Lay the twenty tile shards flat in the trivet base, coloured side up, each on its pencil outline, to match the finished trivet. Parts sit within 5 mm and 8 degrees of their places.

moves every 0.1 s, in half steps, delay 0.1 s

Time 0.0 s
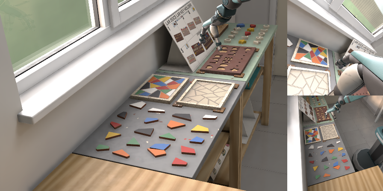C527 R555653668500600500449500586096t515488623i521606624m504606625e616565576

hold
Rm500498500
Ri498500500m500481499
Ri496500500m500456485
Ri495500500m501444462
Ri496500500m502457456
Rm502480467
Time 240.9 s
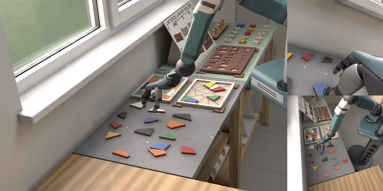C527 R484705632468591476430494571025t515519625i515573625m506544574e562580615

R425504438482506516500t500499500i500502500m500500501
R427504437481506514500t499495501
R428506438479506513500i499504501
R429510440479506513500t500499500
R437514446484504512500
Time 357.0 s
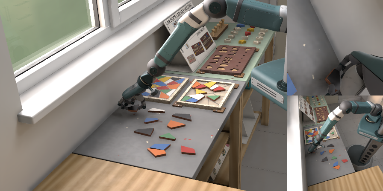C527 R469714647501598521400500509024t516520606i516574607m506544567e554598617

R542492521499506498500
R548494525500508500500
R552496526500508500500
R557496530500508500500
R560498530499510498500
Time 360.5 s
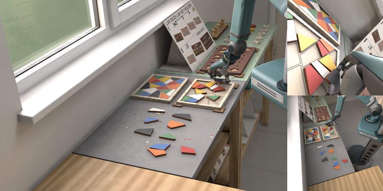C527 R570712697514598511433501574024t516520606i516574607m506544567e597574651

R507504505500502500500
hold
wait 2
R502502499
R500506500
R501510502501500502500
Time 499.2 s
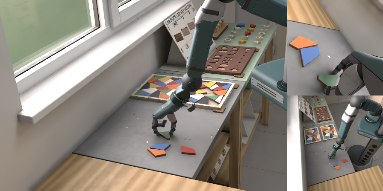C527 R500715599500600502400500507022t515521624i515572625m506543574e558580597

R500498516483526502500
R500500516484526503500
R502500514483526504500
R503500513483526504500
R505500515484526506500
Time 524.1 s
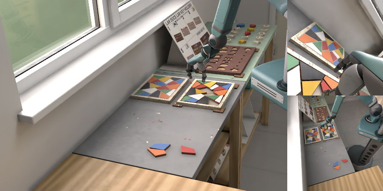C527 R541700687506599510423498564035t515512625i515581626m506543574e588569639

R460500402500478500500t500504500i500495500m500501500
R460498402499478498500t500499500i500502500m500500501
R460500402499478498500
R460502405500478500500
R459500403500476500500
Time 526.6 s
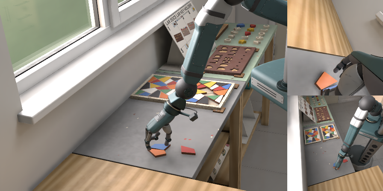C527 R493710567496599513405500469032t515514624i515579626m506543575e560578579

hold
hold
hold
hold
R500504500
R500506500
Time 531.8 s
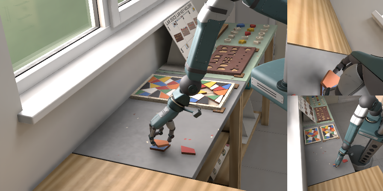C527 R497707572496599513404500472027t515517624i516575625m506543569e562575582

R531496542501506502500
R534496545501508502500
R535498549503508500500
R535498549503508500500
R535498549503508500500
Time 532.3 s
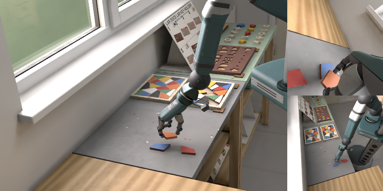C527 R505706583495599515403499477027t515517624i516575625m506543569e564571587

R535498549503508500500
R535500549503508500500
R536500551503510500500
R536500551503510500500
R538500549503510500500
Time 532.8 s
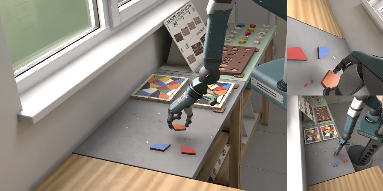C527 R515706596496598517401499485027t515517624i516575625m506543569e566569594

R536500551503510500500
R536500551503510500500
R536500551503512500500
R533498551503512500500
R535500549503512500500
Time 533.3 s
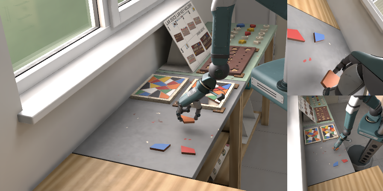C527 R525706609497598519400498495027t515517624i516575625m506543569e568567602

R536500551503512500500
R536500551503512500500
R536500551503512500500
R536500551503514500500
R536500551503514500500
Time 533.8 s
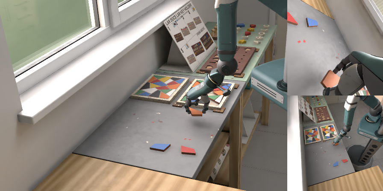C527 R534706622499598522400498506027t515517624i516575625m506543569e571567611

R538500549503514500500
R538500549504514499500
R538502549504514499500
R535500549503514500500
R532500546503512500500
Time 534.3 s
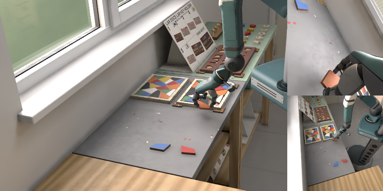C527 R544706635502597524402497519027t515517624i516575625m506543569e574567620

R531500542503512497500
R528502539502512499500
R524502534503510500500
R522502531503508500500
R519504525502508499500
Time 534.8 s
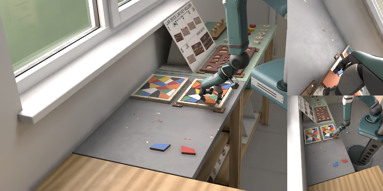C527 R552707646505597525405497530027t515517624i516575625m506543569e578568627

R516506521500506500500
R510508515500504500500
R508510509500502500500
R504506505
R500500503500500500500
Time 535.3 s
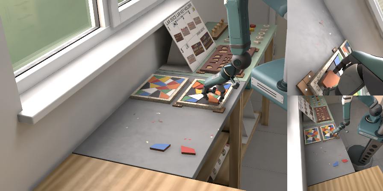C527 R555709650507596526406497535027t515517624i516575625m506543569e579570631

hold
hold
hold
R502504499
R502506499
R500506500
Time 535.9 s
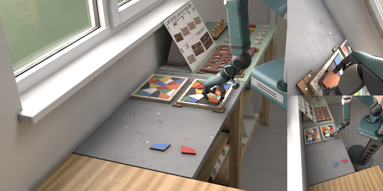C527 R555709650507596526406498535027t515517624i516575625m506543569e579570632

R500504500
hold
hold
Rt501508499i500494499
Rt501510499i500491499
Rt500503500i500497500
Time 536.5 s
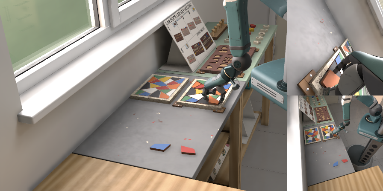C527 R555710650507596526406497535026t515517624i516575625m506543569e579571632

R499500498t500498500i501501500
Rt500496500i501504500
R500500500t500494500i500505500
Rt500492500i500508500m500500502
Rt500495500i499506500m500500504
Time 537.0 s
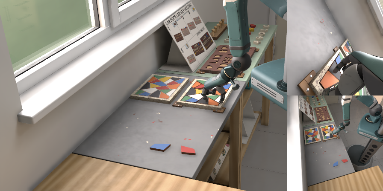C527 R555710650507596525406497535031t515515624i516578625m506543569e579571632

Rm500500504
Rm500500503
hold
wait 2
R500498500m500500501
R500492500
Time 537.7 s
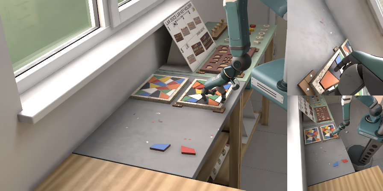C527 R555710650507596526406497535039t515509624i515584625m506543574e579571632

R500486500
R500478500
R500472500
R502472499
R502476499
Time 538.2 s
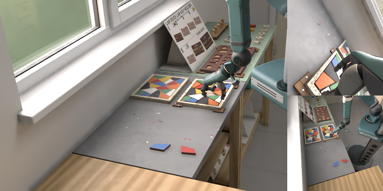C527 R555705650507596526406497535039t515509624i515584625m506543574e581566630

R500482500
R501490502
R501496502
hold
hold
R492498491500496500500t500505500i500495500
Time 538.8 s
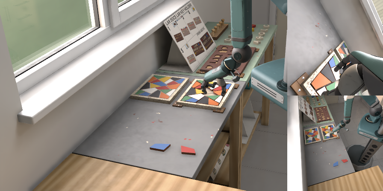C527 R555701650507596526406497535039t515509624i515584625m506543574e584563627

R483496480502490499500
R477496470504484499500i500495500
R470498462506480500500t500504500i500496500
R464500452507476499500
R458500446508472501500t500503500i500496500
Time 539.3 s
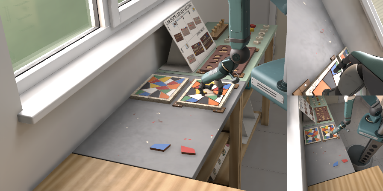C527 R551701645504596529403497524031t515514624i515578625m506543574e582562623

R455500441508470501500t501512498i502487498m500500497
R453500437508468501500t500503500i500496500m500500499
R452498438511468501500t500499500i500503500m500501500
R451498437510468502500m500500502
R449500435510468502500
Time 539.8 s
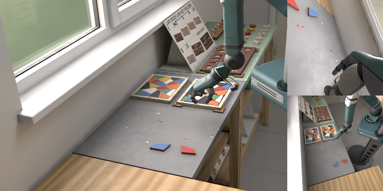C527 R538701630495592538400497495021t516521624i516571625m506543573e575563613

R449502435511468504500
R448502434511468504500
R448502431511468504500
R447502430511470504500
R446504428511470504500
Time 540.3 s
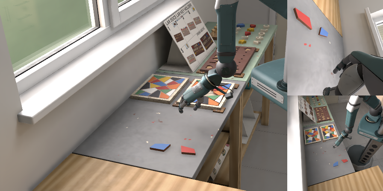C527 R524701613481588544406497466027t515518624i515576625m506543575e569566602

R443504425512470505500
R442504424512470505500
R442504421512470505500
R442506421512470508500
R442510424512472508500
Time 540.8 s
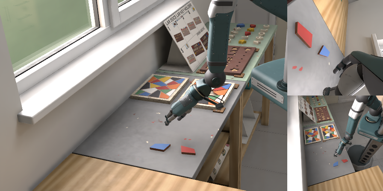C527 R508702594464581546420499440027t515517624i515576625m506543575e564570590

R446516428511474506500
R457528442508482506500
R470536457504488505500
R483536475
R495532488500498500500
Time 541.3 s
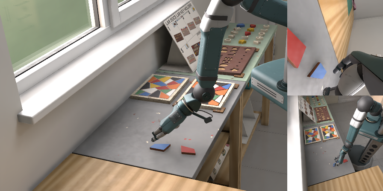C527 R494708578451574545434501425027t515517624i515576625m506543575e558580581

R500520494
hold
hold
hold
hold
R501502502
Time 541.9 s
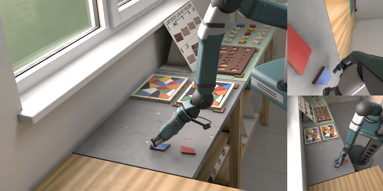C527 R493712577450574544434501425027t515517624i515576625m506543575e556584580

R503508500
R502512499
R500512500
R500508500
R500504500
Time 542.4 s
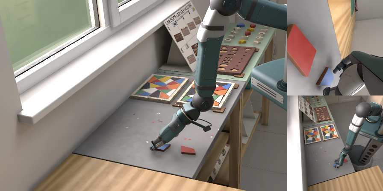C527 R493715577450575545434501425027t515517624i515576625m506543575e555586580

R500502500496504495500
R500500503489510491500
R500496503487514488500
R500496503484516485500
R498498504483520483500
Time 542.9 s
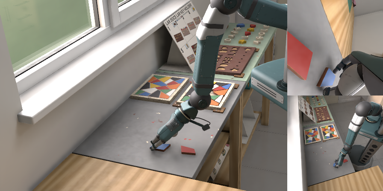C527 R493715577459581542429501430027t515517624i515576625m506543575e556585580

R498498504481522484500
R498496504483522486500
R501496504483522486500
R501498504481524487500
R501500504481524490500
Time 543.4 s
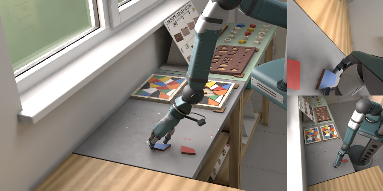C527 R494715578479592533416501446027t515517624i515576625m506543575e557582582

R501500504482524492500
R501498504482524492500
R501498504482526492500
R503500503481526493500
R504500505482526494500
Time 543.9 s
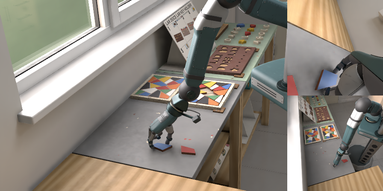C527 R495715578494598519405500467027t515517624i515576625m506543575e557581584

R504498505483526496500
R504498505482526497500
R504500505482526497500
R504500505482526497500
R505500503482526500500
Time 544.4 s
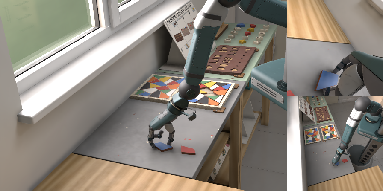C527 R496715579500600502400500492027t515517624i515576625m506543575e557581585

R505500503482526500500
R504500505482526500500
R504500505483526502500
R505500503481526503500
R507500502481526503500
